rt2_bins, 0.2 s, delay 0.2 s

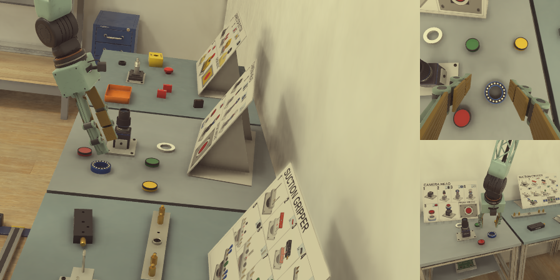R 535 -437 89, -4 -45 -89, -99 16 -3, 82. Camera -1136 -577 856, 91 -9 -40, -3 -99 14

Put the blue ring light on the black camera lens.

0 126 128 125 128 128 128 136
